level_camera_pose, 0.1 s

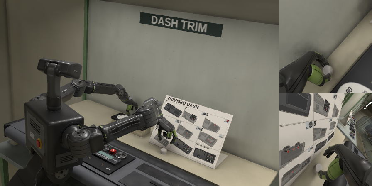R 213 827 1613, 0 100 0, 93 0 -37, 52, tips 15 14 124, 23 80 125, 6 80 125, -10 40 66, -22 39 59. L 15 875 2026, 0 100 0, -79 0 -61, 27, tips 14 -26 124, 24 -67 125, 7 -68 125, -10 -41 58, -21 -40 53. Base. Camera 887, 3 33 94, 100 -8 0
R553707653500600500593500463052t500500500i500500500m500500500r500500500l500500500 L504719757500600500421500439027t500500500i500500500m500500500r500500500l500500500 B500500500

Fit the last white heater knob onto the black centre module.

L503710756500600500421500439012t504472490i498514496m499513495r499499498
